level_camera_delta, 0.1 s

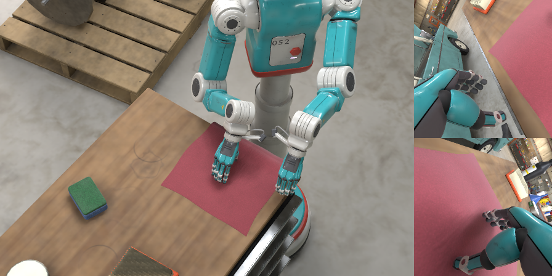R 40 1510 957, -1 100 -3, -42 -3 -91, 63, tips 12 -5 81, 14 69 82, 3 70 83, -8 70 80, -19 69 68. L 174 1461 888, -1 100 -1, 42 1 91, 42, tips 10 -5 82, 14 -57 83, 3 -57 83, -8 -57 80, -19 -58 72. Camera 1522, -1 82 57, 100 1 0

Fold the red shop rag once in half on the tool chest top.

R499488501500501500500t498502501i500498501m500497500r500497500l500498501 L499501500500500500501t500500500i500500500m500499500r500500500
